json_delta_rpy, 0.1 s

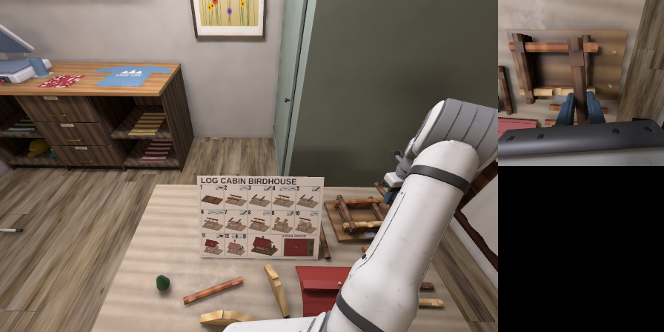R 512 -400 154, -1 0 -100, 9 -100 0, 19. Base. Head -4 42. Camera 8 145 793, 75 -5 -66, -6 -100 0

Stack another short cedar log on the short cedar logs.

{"arm": {"position": {"x": 3.5, "y": -2.0, "z": -15.3}, "rotation": {"roll": 0.1, "pitch": -0.1, "yaw": -1.4}, "grip": 0.09}}
